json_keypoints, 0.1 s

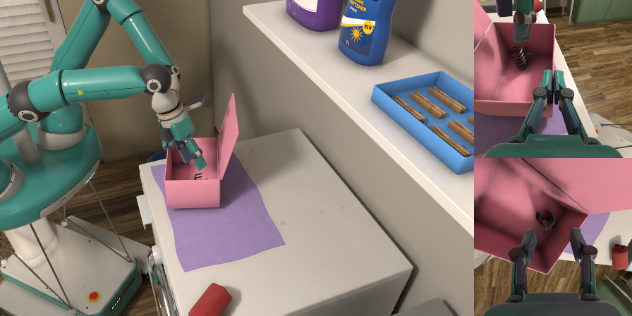R 649 37 1000, 31 6 -95, 88 -41 26, 51. L 535 94 976, 44 -80 -40, -87 -49 1, 2. Camera 1068 -619 1665, -31 69 -65, 91 41 0
{"right": {"points": [612.4, 29.9, 1114.1, 618.5, 51.7, 991.1, 680.4, 22.8, 1009.3]}, "left": {"points": [481.6, 190.6, 1023.6, 525.2, 88.9, 975.9, 544.7, 99.8, 975.7]}}

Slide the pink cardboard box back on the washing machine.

{"right": {"points": [631.5, -21.4, 1131.0, 647.6, 4.7, 1012.4, 688.8, -19.1, 1022.8]}, "left": {"points": [481.6, 190.4, 1023.6, 526.5, 89.1, 976.2, 544.1, 98.9, 976.2]}}
